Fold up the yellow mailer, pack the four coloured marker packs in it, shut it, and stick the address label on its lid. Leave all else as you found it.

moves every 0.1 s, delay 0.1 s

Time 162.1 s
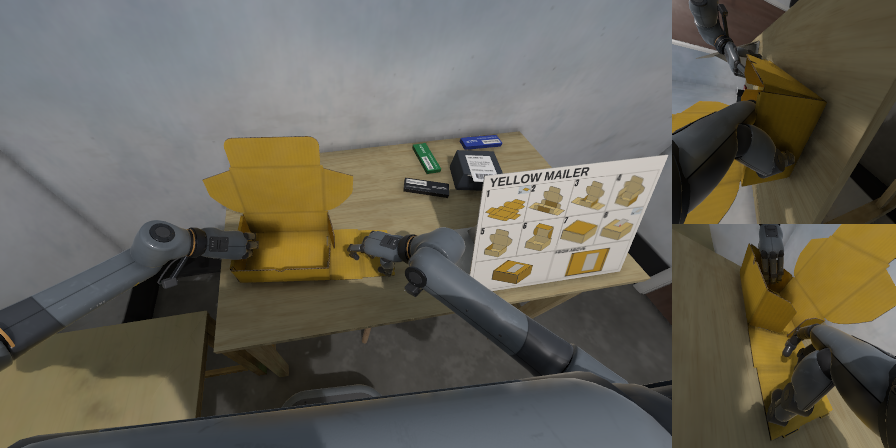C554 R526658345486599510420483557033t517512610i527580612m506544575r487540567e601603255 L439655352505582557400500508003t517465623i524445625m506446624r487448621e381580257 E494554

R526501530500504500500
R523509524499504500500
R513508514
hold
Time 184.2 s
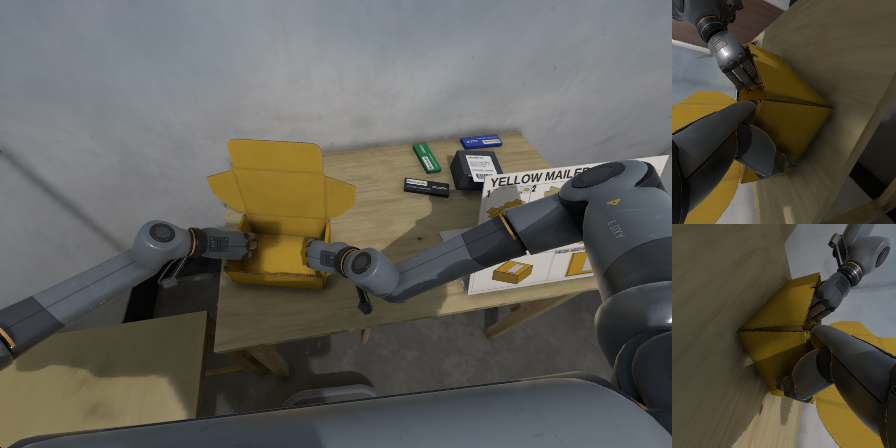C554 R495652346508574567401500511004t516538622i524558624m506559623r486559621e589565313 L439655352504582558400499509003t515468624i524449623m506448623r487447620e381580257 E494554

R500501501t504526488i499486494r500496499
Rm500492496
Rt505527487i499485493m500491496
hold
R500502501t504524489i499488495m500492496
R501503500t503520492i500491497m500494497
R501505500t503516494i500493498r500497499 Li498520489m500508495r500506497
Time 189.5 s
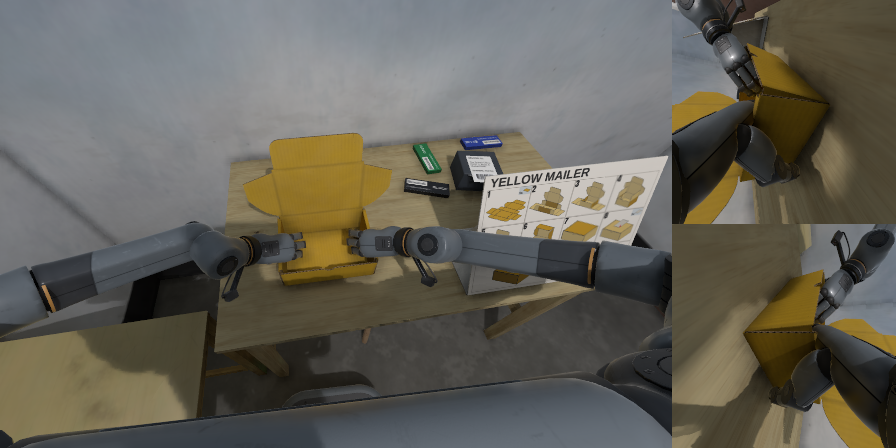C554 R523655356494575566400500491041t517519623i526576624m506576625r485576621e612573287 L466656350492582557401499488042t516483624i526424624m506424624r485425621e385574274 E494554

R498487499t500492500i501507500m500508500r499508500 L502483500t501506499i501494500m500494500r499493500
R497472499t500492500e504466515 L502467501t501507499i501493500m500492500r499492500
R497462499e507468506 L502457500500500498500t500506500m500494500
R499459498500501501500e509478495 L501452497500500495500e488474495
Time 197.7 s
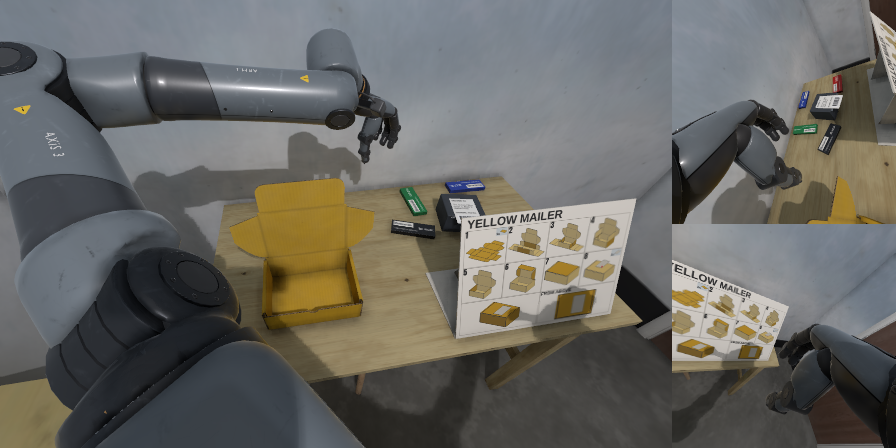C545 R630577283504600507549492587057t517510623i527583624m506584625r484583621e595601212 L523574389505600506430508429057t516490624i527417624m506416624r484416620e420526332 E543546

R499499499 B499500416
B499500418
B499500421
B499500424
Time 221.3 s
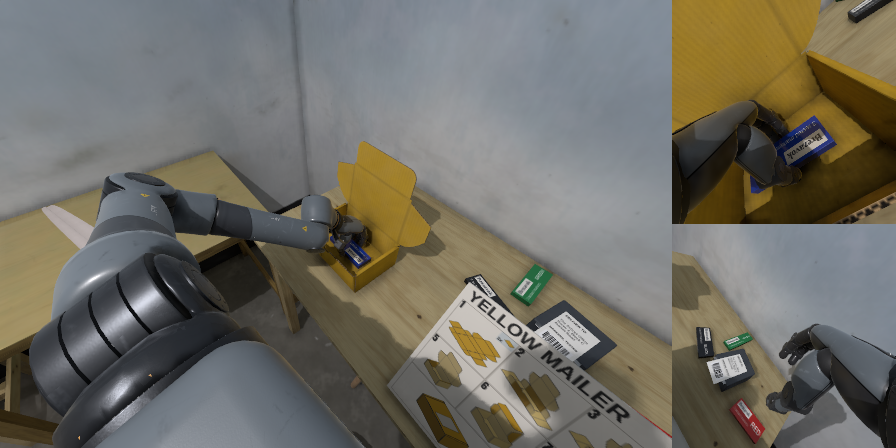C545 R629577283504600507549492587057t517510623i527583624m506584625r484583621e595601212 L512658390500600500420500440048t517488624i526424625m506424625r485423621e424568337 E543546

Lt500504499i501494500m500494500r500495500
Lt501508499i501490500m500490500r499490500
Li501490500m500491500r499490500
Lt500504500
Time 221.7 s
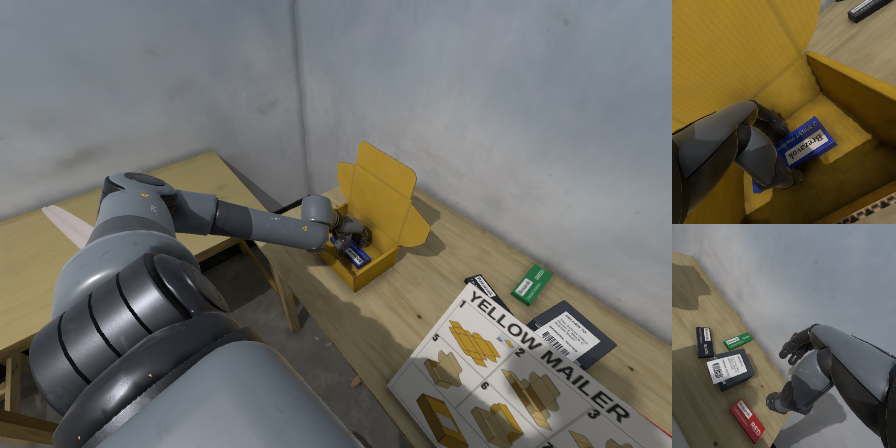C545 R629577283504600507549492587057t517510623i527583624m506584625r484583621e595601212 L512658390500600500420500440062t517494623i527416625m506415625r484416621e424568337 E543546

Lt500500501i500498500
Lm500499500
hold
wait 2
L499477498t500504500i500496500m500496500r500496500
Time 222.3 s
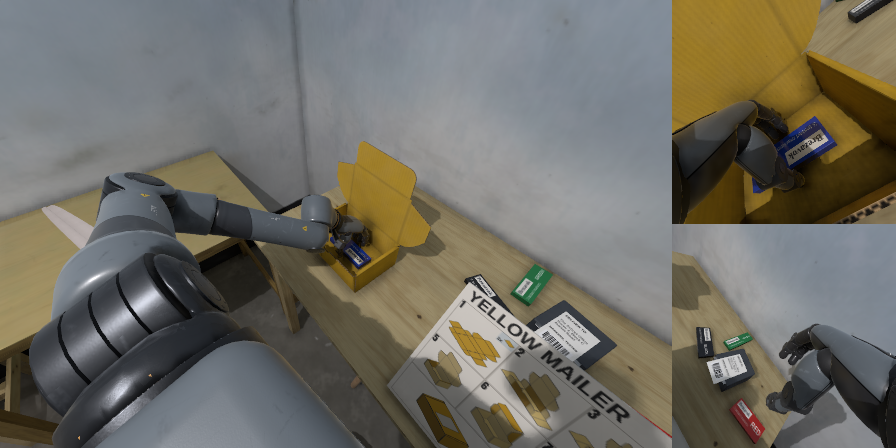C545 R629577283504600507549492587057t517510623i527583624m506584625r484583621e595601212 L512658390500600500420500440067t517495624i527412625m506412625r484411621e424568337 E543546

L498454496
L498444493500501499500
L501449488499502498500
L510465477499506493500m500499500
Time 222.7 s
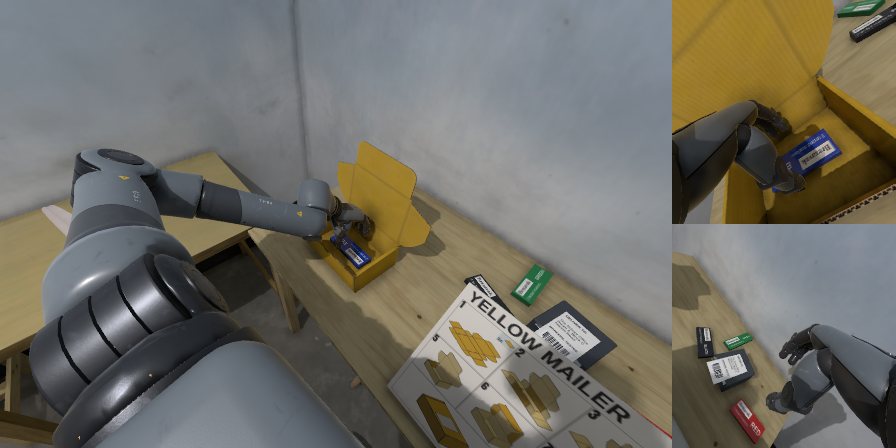C545 R629577283504600507549492587057t517510623i527583624m506584625r484583621e595601212 L512640388501600501419501441074t517498624i528408625m506408625r483408621e419551337 E543546

L519483465499511488500
L523494458499513486500
L524496456498513485500
L525496456498513485500
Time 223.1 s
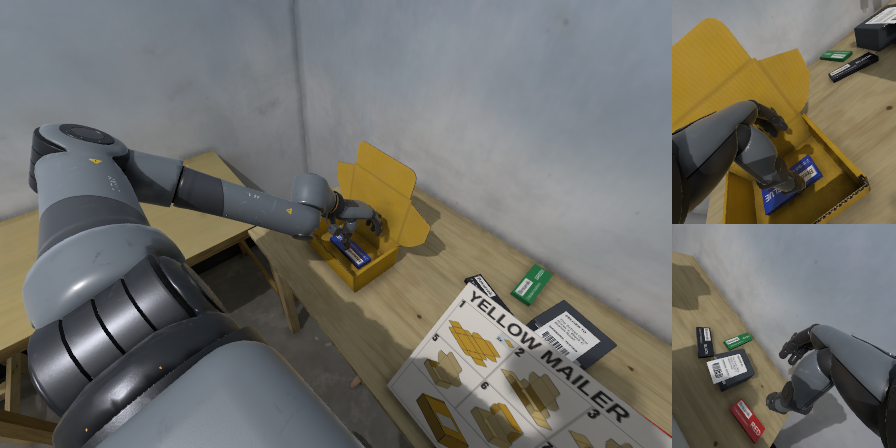C545 R629577283504600507549492587057t517510623i527583624m506584625r484583621e595601212 L520633373518598498412515454075t517499624i528408625m506408625r483408621e415550333 E543546

L526496458498513486500
L532497460498512489500
L538498464497511493500
L544497473496509499500
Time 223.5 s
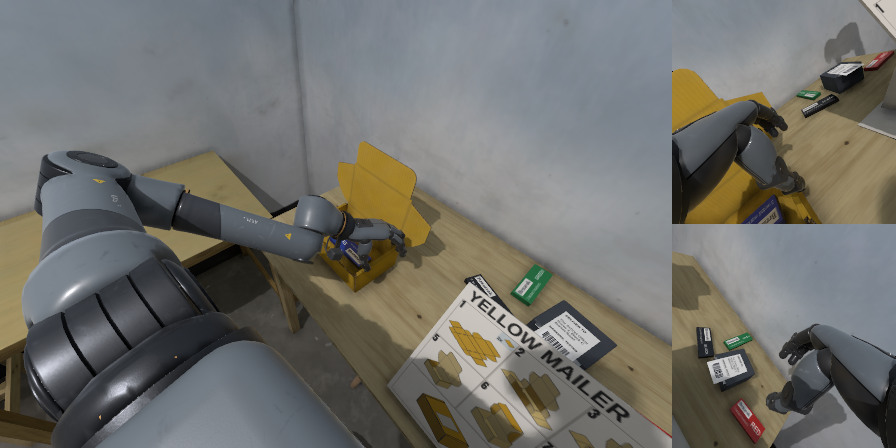C545 R629577283504600507549491587057t517510623i527583624m506584625r484583621e595601212 L534631355534593490410530470075t517499624i528408625m506407625r483408621e417560334 E543546

L546496482496507506500e538506527
L548497490496505512500e546508528
L550499494496503516500e556511527
L552499498497502518500
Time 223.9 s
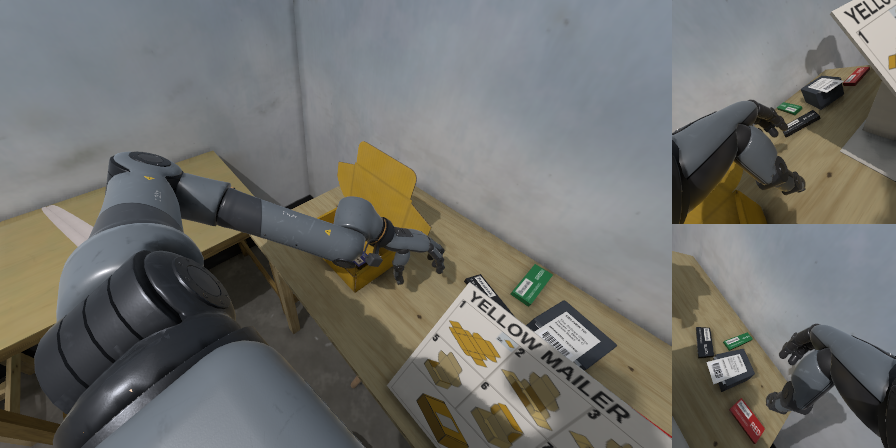C545 R629577283504600507549492587057t517510623i527583624m506584625r484583621e595601212 L553630347522596481404518477075t517499624i528408625m506407625r483408621e437564346 E543546

L553499501498502519500
L553504501500501516500
L553511501503500512500
L550519502507499507500
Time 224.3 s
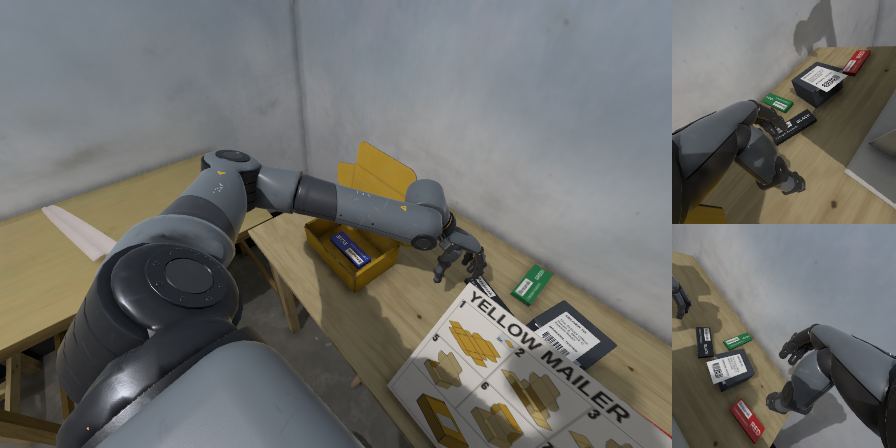C545 R629577283504600507549492587057t517510623i527583624m506584625r484583621e594601212 L575632346497598479403492479075t517499624i528408625m506407625r483408621e468569350 E543546

L547524503510498501500
L545530503513497496500
L543535504514497493500
L530526502511498494500
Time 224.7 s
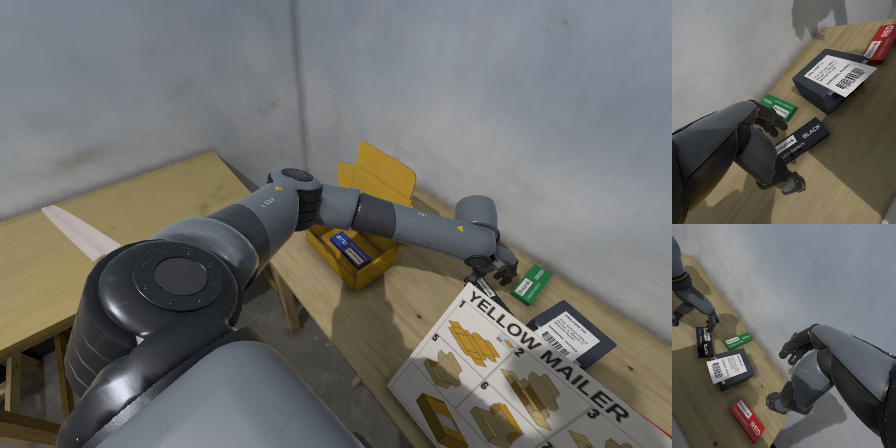C545 R629577283504600507549492587057t517510623i527583624m506584625r484583621e595601212 L596643348495600493403493476075t517499624i528408625m506407625r483408621e488577343 E543546

L512512501
hold
hold
hold
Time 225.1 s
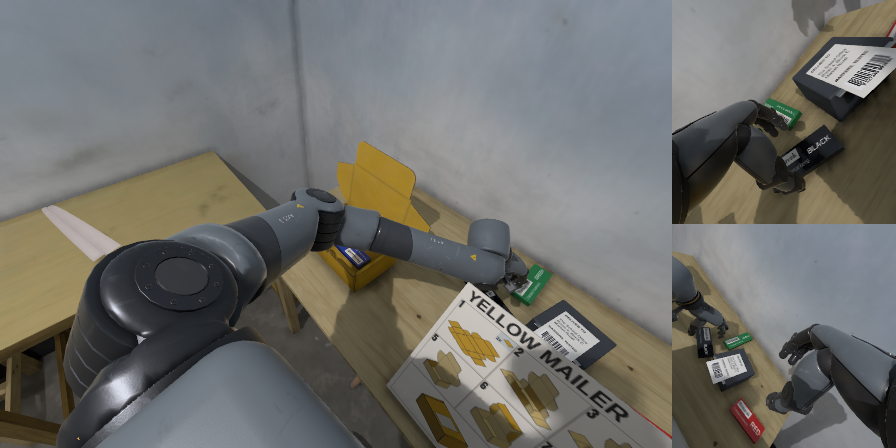C545 R629577283504600507549492587057t517510623i527583624m506584625r484583621e595601212 L601648348499600500403499474075t517499624i528408625m506407625r483408621e491580341 E543546

hold
L501511499
L501522497
L501527496500499500500e506510492
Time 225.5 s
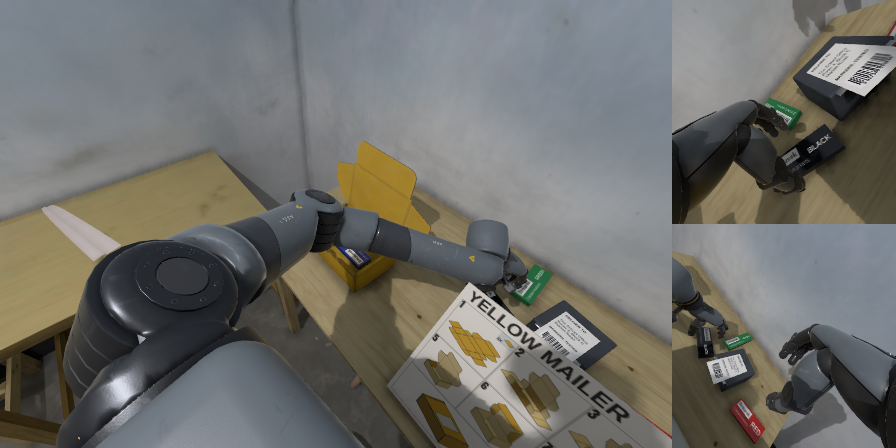C545 R629577283504600507549492587057t517510623i527583624m506584625r484583621e595601212 L602652348499600500403499474075t517499624i528408625m506407625r483408621e491582339 E543546

L501524498
L500514499
hold
L500500500
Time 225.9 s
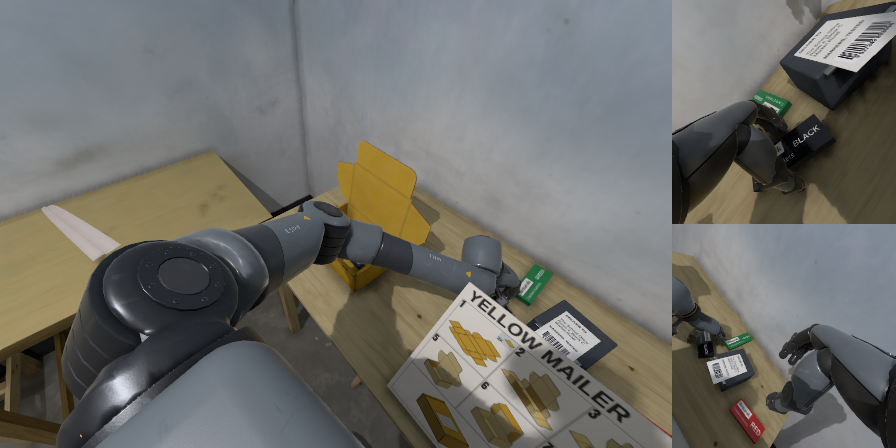C545 R629576283504600507549492587057t517510623i527583624m506584625r484583621e595601212 L602660347499600500404499473075t517499624i528408625m506407625r483408621e493584337 E543546

hold
Lt500499500i500503500m500503500r500503500
Lt500493500i499508500m500508500r501509500
Lt500489500i499512500m500512500r501512500
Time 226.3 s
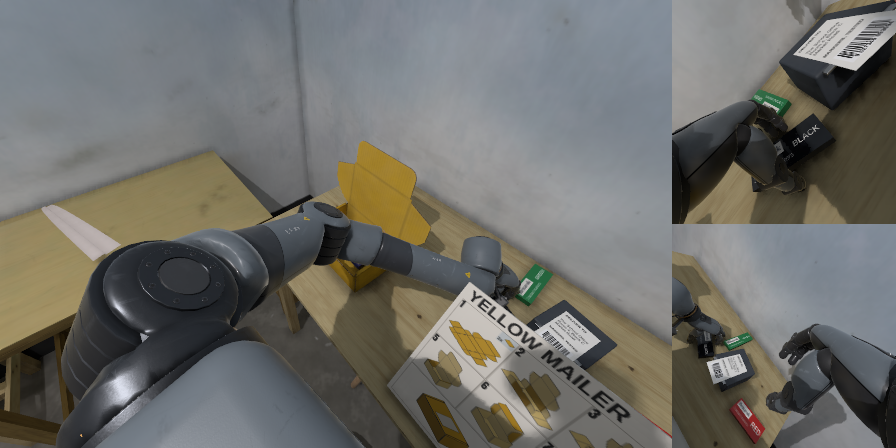C545 R629576283504600507549492587057t517510623i527583624m506584625r484583621e595601212 L602660347499600500404499473073t517498624i528410625m506409625r483409621e493584337 E543546

Lt500490500i499512500m500512500r501512500
Lt500490500i499512500m500512500r501512500
Lt500491500i499512500m500512500r501512500
Lt500501500i500500499m500505500r500505500
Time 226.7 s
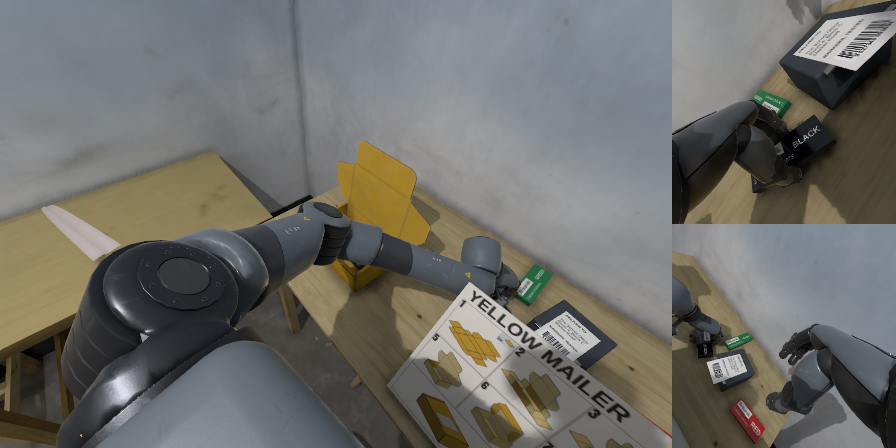C545 R629576283504600507549492587057t517510623i527583624m506584625r484583621e595601212 L602660347499600500404499473047t517488624i526425625m506425625r485426621e493584337 E543546

Lt500493499i500503499m500500499r500501500
Lt501476496i499510498m500502498r500502499
Lt502462491i499518496m500507497r500504499
L499496500500500499500t503462489i498521495m500510497r500505499
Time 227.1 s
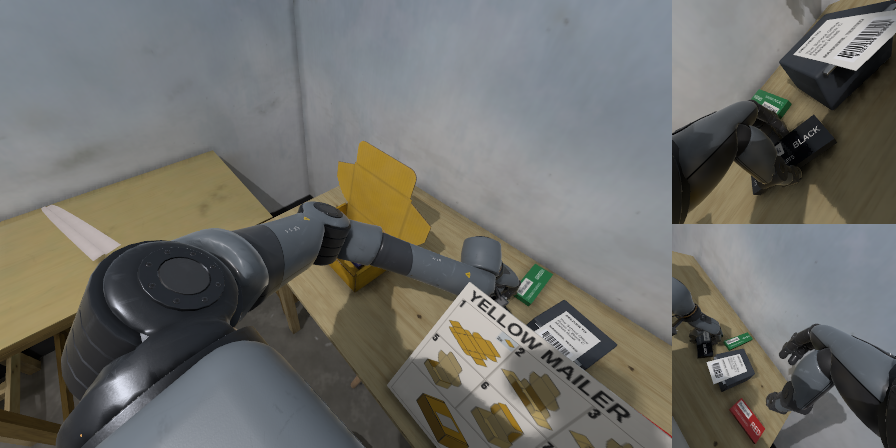C545 R629576283504600507549492587057t517510623i527583624m506584625r484583621e595601212 L602660347499600500404499473044t517486624i526425624m506425624r485426621e493584337 E543546

L494479500499500498500t503460488i498524494m500514497
L485463501497500496500r500506499
L466469504493499492500
L450483505491499489500t504461488
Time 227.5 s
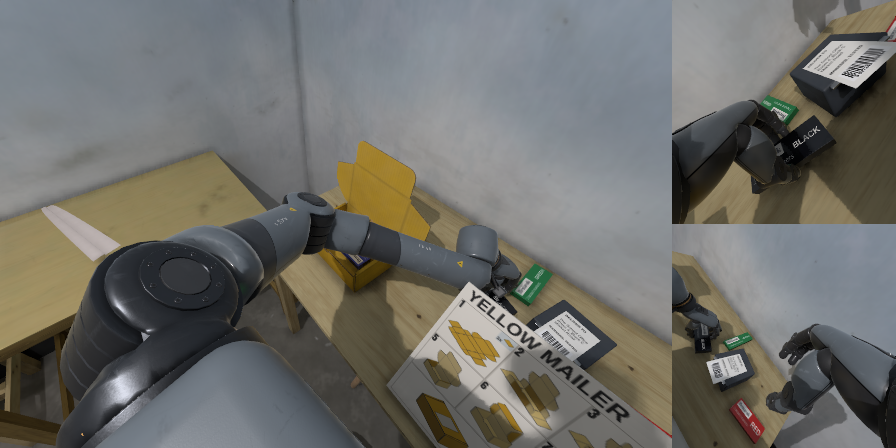C545 R629577283504600508549492587057t517510623i527583624m506584625r484583621e594601213 L595649348506600495404505473043t516485624i526426625m506426625r485426621e480582343 E543546

L444488503494498488500
L444484500498498488500
L446480497500497489500
L446478496502497490500
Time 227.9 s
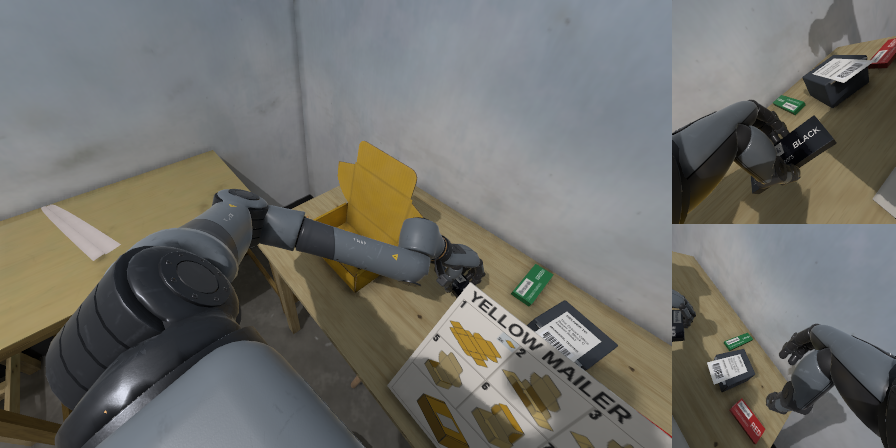C545 R629576283504600507549492587057t517510623i527583624m506584625r484583621e595601212 L572642348524597492407520469043t516485624i526426625m506426625r485426621e450582343 E543546

L446479497503497491500
L447480500503496492500
L448483507502495495500
L449486515501494499500
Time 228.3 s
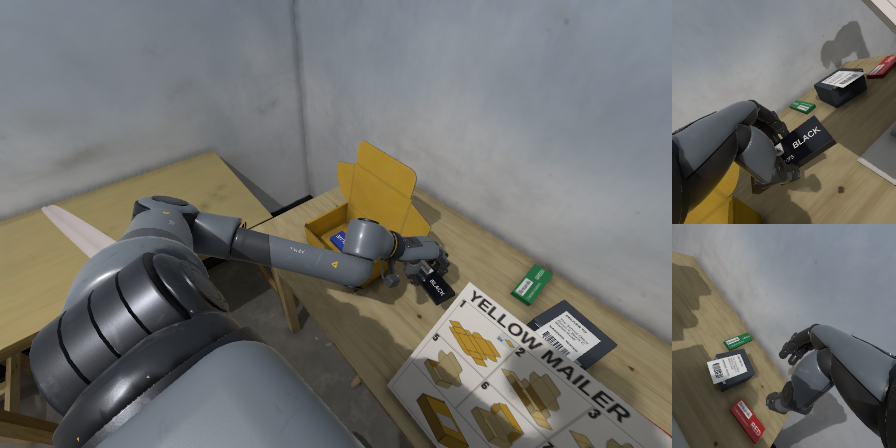C545 R629576283504600508549492587057t517510623i527583624m506584625r484583621e595601212 L550633350535594498412532464043t516485624i526426625m506426625r485426621e425577334 E543546

L453491524501493504500
L459496533500493508500e484456501
L463499540499492511500e496450509
L466500544498492512500
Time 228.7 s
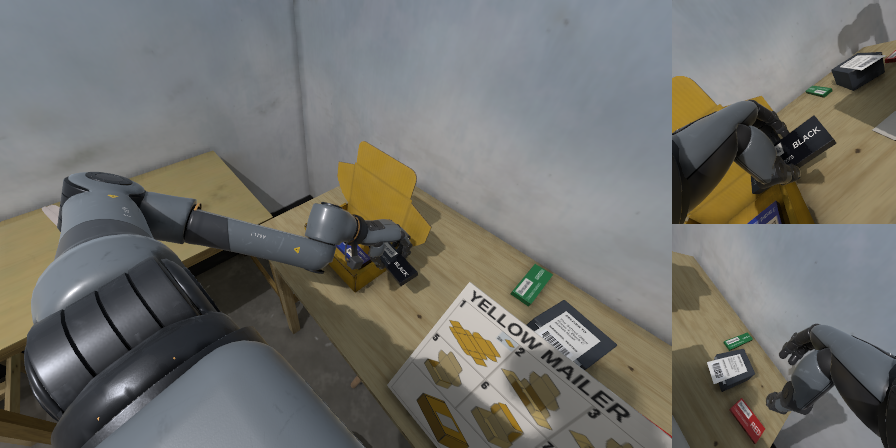C545 R629577283504600508549491587057t517510623i527583624m506584625r484583621e595601212 L531631363526597501414524455043t516485624i526426625m506426625r485426621e416559333 E543546

L466500545498491513500
L466499545498491514500
L465499544498491514500
L468499539499492512500
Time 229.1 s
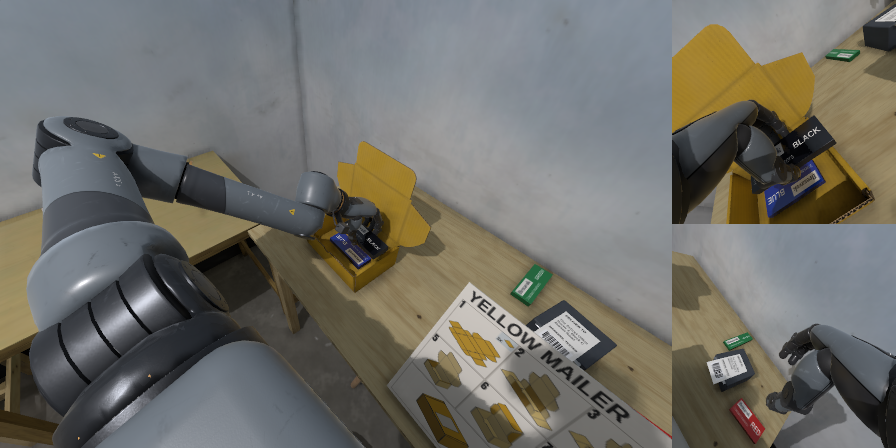C545 R629577283504600507549491587057t517510623i527583624m506584625r484583621e595601212 L518631380509600501417508445043t516485624i526426625m506426625r485426621e418547336 E543546

L480500524499495508500t505461488
L493500508
hold
hold
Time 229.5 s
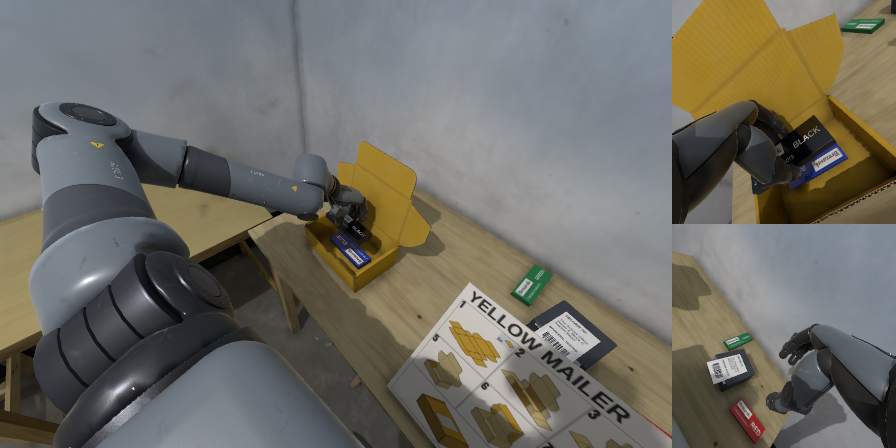C545 R629577283504600507549492587057t517510623i527583624m506584625r484583621e595601212 L510631389500600500420499440043t517485624i526426625m506426625r485426621e420543337 E543546

L503519501501500500500
L504540503
L504549504
L504545504
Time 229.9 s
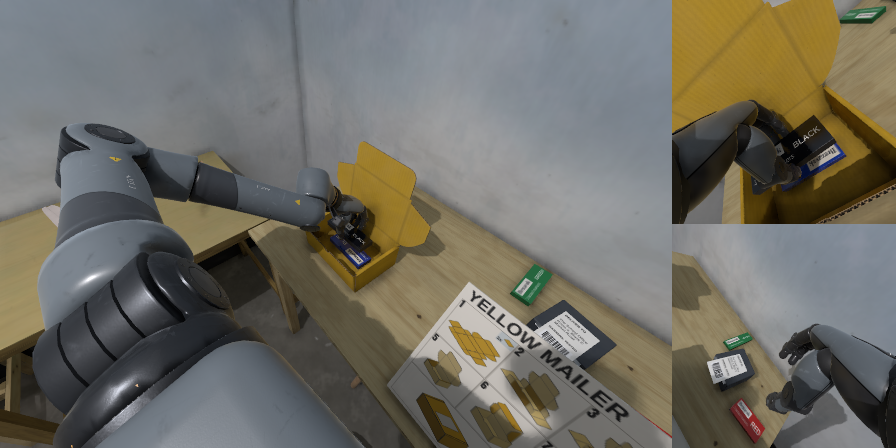C545 R629577283504600507549492587057t517510623i527583624m506584625r484583621e595601212 L512644390499600500420499440043t517485624i526426625m506426625r485426621e422554339 E543546

L503534501
L501521499
L500509499
hold
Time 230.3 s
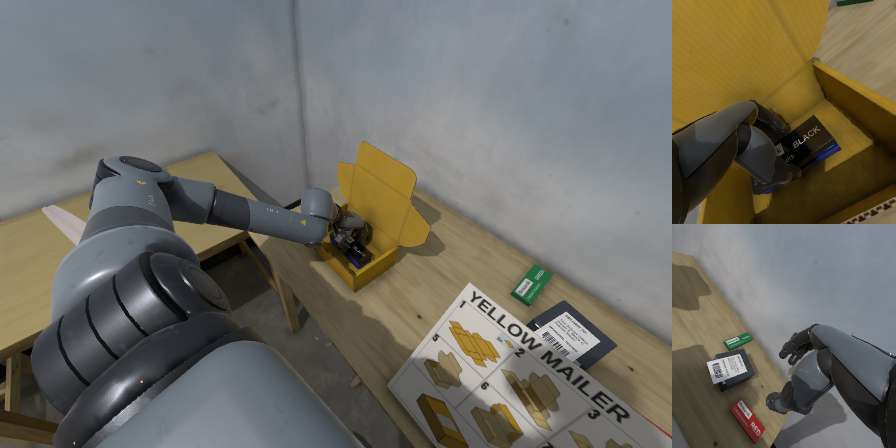C545 R629577283504600507549491587057t517510623i527583624m506584625r484583621e595601212 L512655390499600500420500440043t517485624i526426625m506426625r485426621e424563339 E543546

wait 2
Lt503470493i499518496m500510497r500504499
Lt501489499i500506499m500503499r500501500
Lt500501500i500499500m500499500r500499500
Lt500501500i500499500r500498500
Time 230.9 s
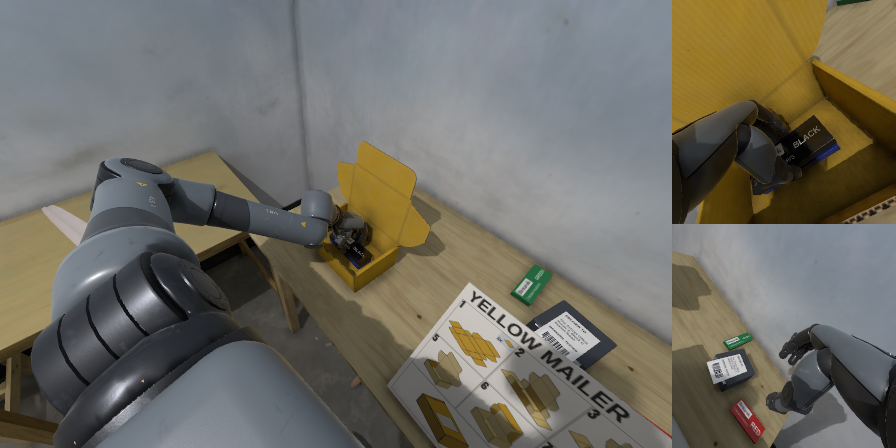C545 R629577283504600507549492587057t517510623i527583624m506584625r484583621e595601212 L512655390500600500420500440046t517487624i526425625m506425625r485426621e424563339 E543546

Lt500501500i500498500m500498500r500498500
Lt500501500i500498500m500498500r500497500
Lt500503500i501495500m500494500r500495500
Lt500507500i501490500m500490500r499490500
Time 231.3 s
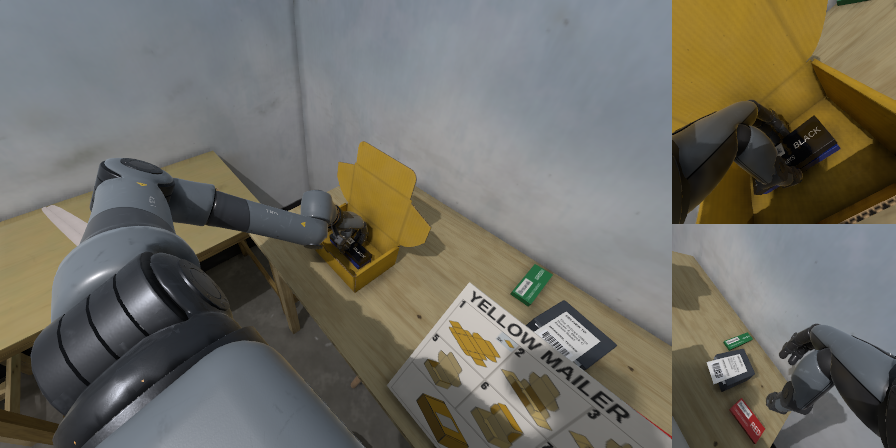C545 R629577283504600507549492587057t517510623i527583624m506584625r484583621e595601212 L512655390500600500420500440052t517490624i526422625m506422625r485422621e424563339 E543546

Li501490500m500490500r499489500
hold
Lt500501500
hold
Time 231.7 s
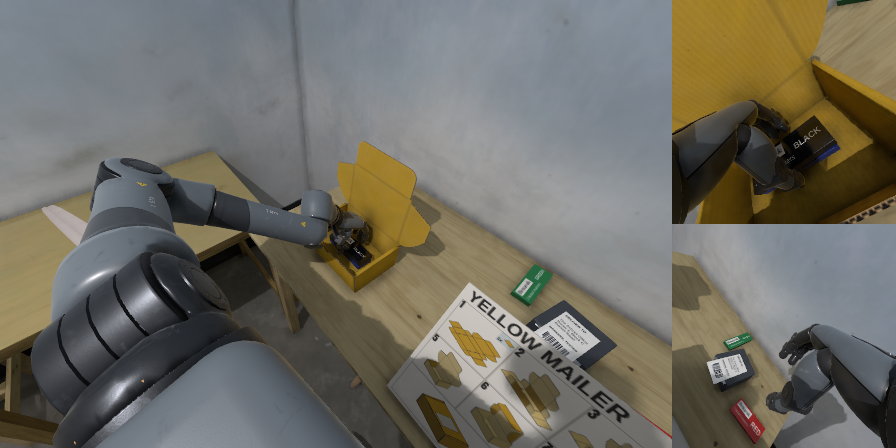C545 R629577283504600507549492587057t517510623i527583624m506584625r484583621e595601212 L512655390500600500420500440067t517496624i527412625m506412625r484412621e424563339 E543546

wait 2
L498477499t500504500i500496500m500495500r500496500
L497455498
L497445497
L498445496
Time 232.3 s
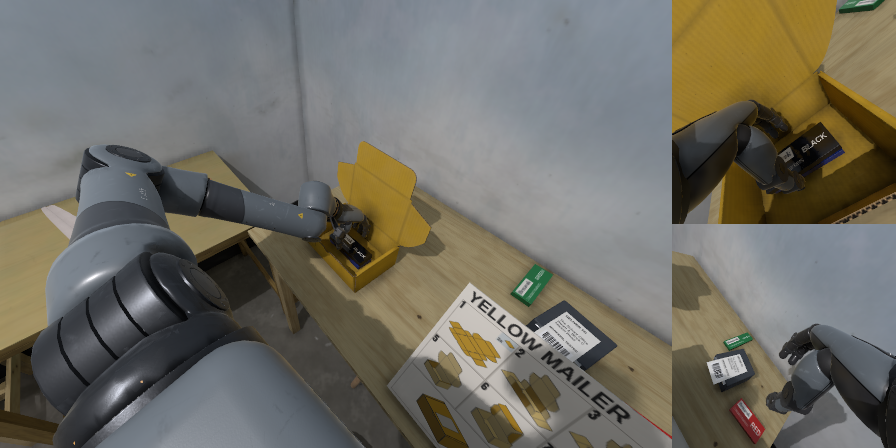C545 R629577283504600507549492587057t517510623i527583624m506584625r484583621e595601212 L512643390500600501420500440074t517499624i528409625m506408625r483408621e421551338 E543546

L498446497
L499446499
L500446500
L500447500
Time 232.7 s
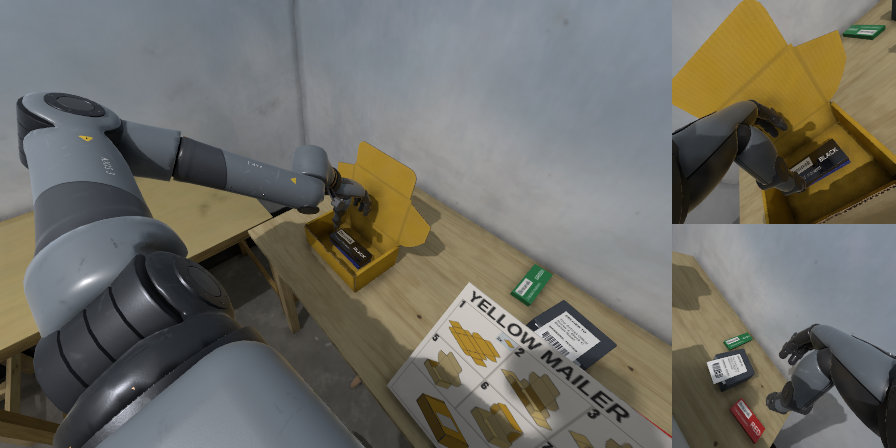C545 R629577283504600507549492587057t517510623i527583624m506584625r484583621e595601212 L511619389500600501420500440076t517500624i528408625m506407625r483408621e419533334 E543546

L500447499
L500447499
L500447498
L501448498
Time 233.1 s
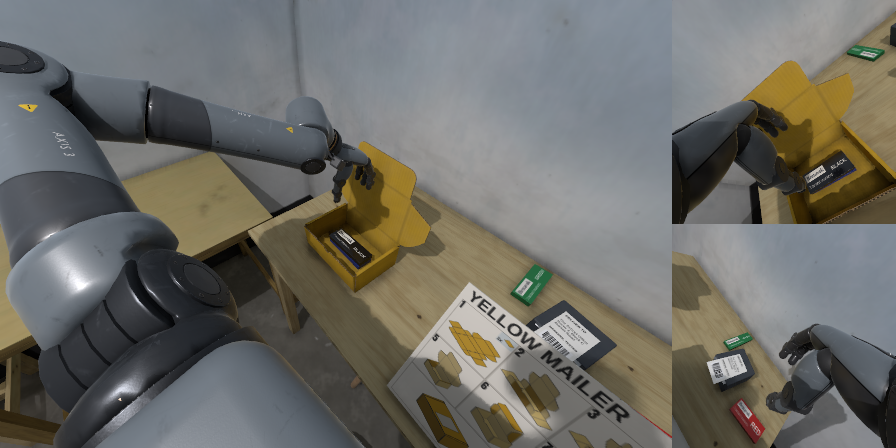C545 R629577283504600507549492587057t517510623i527583624m506584625r484583621e595601212 L511596389500600501420500440076t517500624i528408625m506407625r483408621e418521328 E543546

L501447500
L500451502
L499470502
L499490501
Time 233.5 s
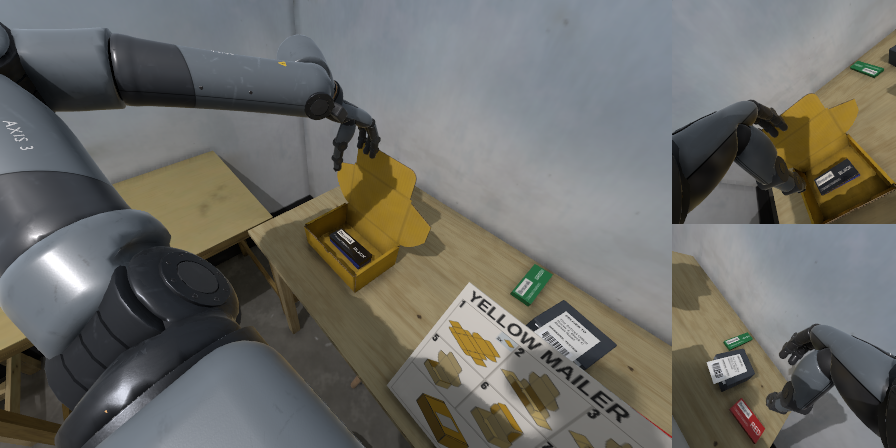C545 R629577283504600507549491587057t517510623i527583624m506584625r484583621e595601212 L511575389500600501420500440076t517500624i528408625m506407625r483408621e417517325 E543546

L500499501
hold
hold
hold
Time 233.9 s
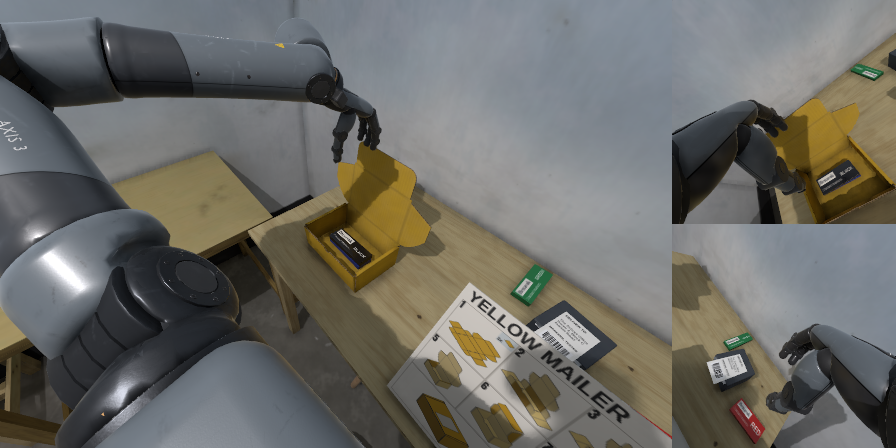C545 R629577283504600507549492587057t517510623i527583624m506584625r484583621e595601212 L511574389500600500420500440076t517500624i528408625m506407625r483408621e417517325 E543546

B500500498
B500500490
B500500478
R501500499 L501500500500501500500 B500500465
B500500455
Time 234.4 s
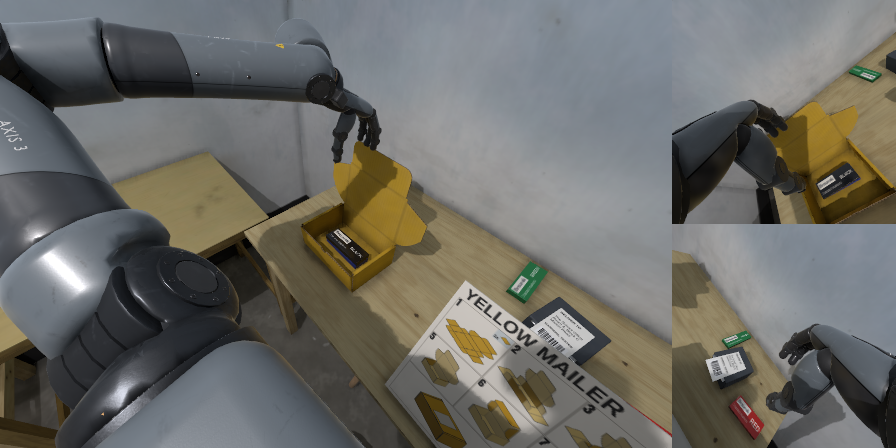C545 R629577283504600507549492587057t517510623i527583624m506584625r484583621e595601210 L511574389500600500420500440076t517500624i528408625m506407625r483408621e419517326 E543546

L503499499 B500500447
R501500498 B500500439
B500500432
L500500499 B500500427
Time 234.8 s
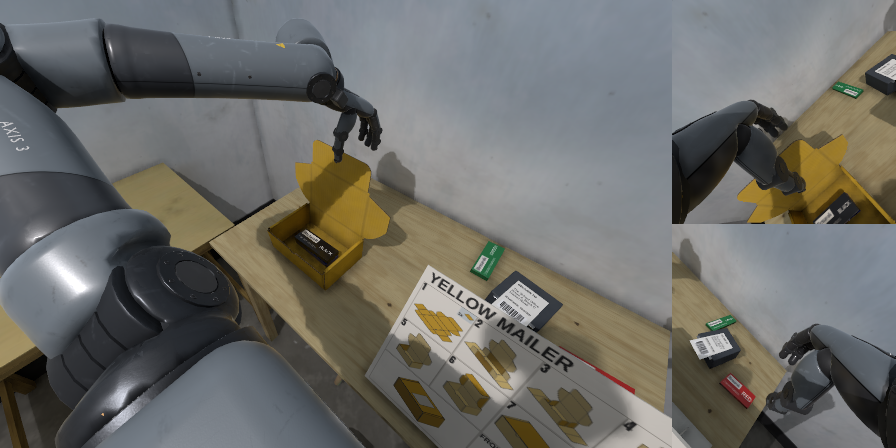C545 R630577283504600507549492587057t517510623i527583624m506584625r484583621e594601209 L511574389500600500420500441076t517500624i528408625m506407625r483408621e420518327 E543546

B500500423
B500500421
R500500499 B500500420
B500500421
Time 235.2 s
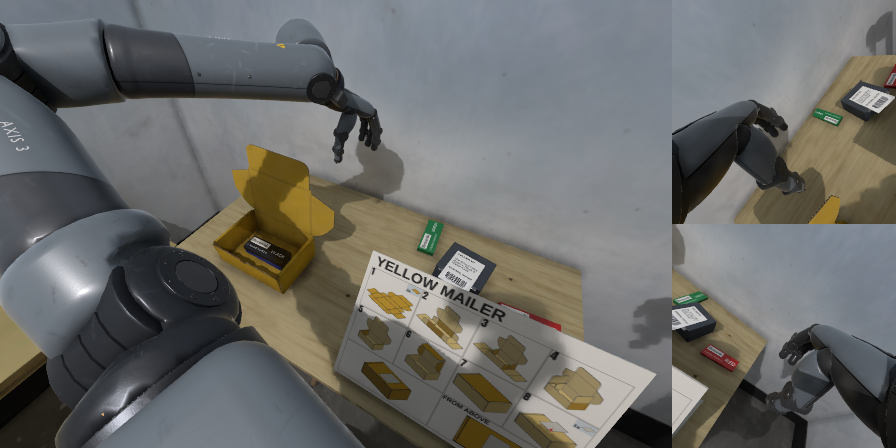C545 R630577283504600507549492587057t517510623i527583624m506584625r484583621e594601209 L511574389500600500420500441076t517500624i528408625m506407625r483408621e420518327 E543546

B500500424
B500500429
B500500435
B500500442
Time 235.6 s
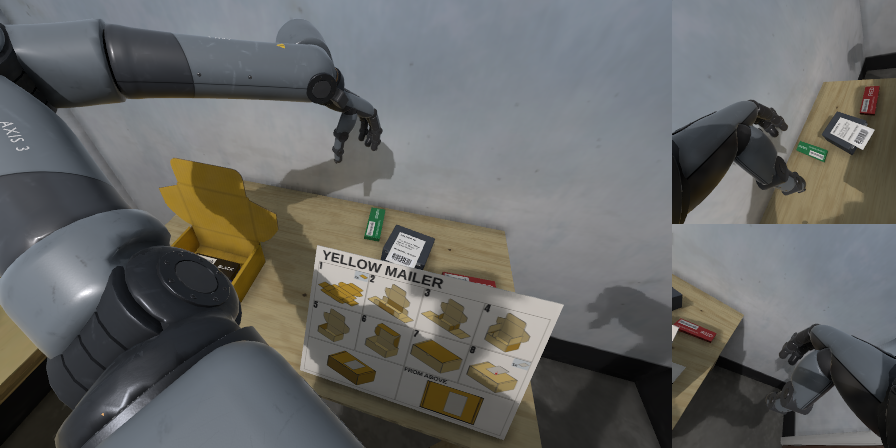C545 R630577283504600508549492587057t517510623i527583624m506584625r484583621e594601210 L511574389500600500420500441076t517500624i528408625m506407625r483408621e419518327 E543546

B500500451
R499500501 B500500462
L498500500 B500500473
B500500483
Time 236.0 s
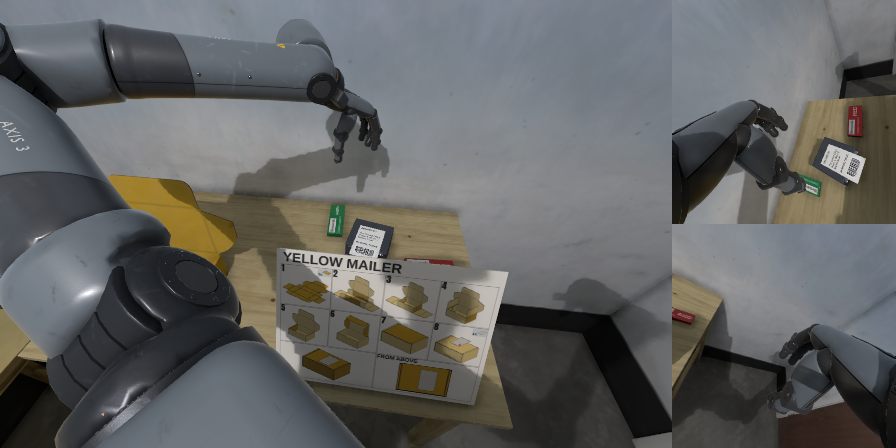C545 R629577283504600508549491587057t517510623i527583624m506584625r484583621e594601211 L511574389500600500420500441076t517500624i528408625m506407625r483408621e418518326 E543546

R499499502 L498500501
hold
hold
hold
